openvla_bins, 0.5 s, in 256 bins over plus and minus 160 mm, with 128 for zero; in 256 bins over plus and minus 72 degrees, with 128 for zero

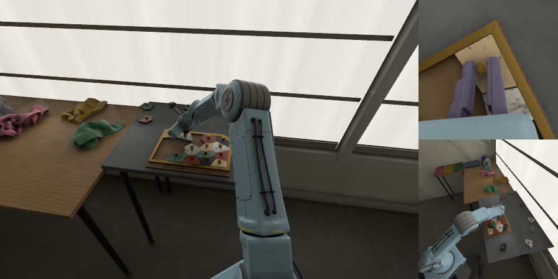R -163 -40 931, -64 33 69, 44 -58 69, 15. Base. Head -27 40. Camera 1446, 0 -77 -64

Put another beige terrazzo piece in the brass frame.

128 118 121 128 128 128 73 128 128 128 128 128
